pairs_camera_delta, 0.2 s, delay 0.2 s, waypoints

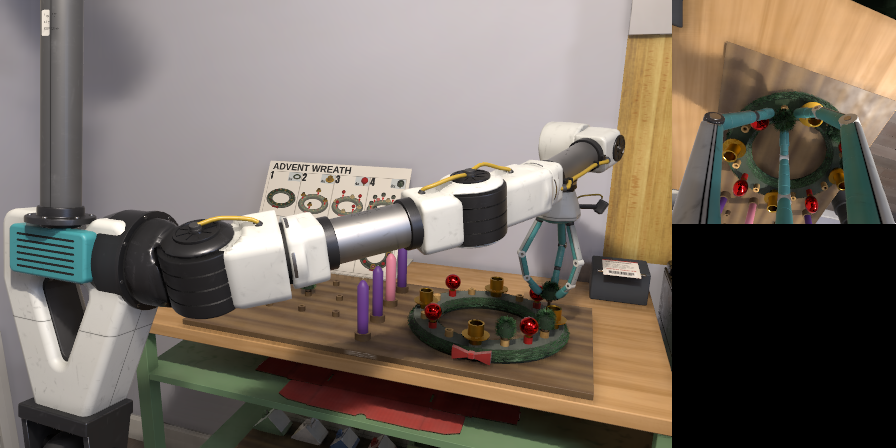R 427 130 1175, 1 97 26, -57 22 -80, 34, tips 0 -23 198, 20 12 199, -19 12 199. Base. Camera 1371, -1 -97 -25

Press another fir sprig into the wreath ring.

position x=+0 y=+4 z=+1 grip=-14 thumb thumb_x=+0 thumb_y=+17 thumb_z=-5 index index_x=-23 index_y=-13 index_z=-8 middle middle_x=+22 middle_y=-13 middle_z=-8 | base forward=+0 left=+0 turn_left=+0.0
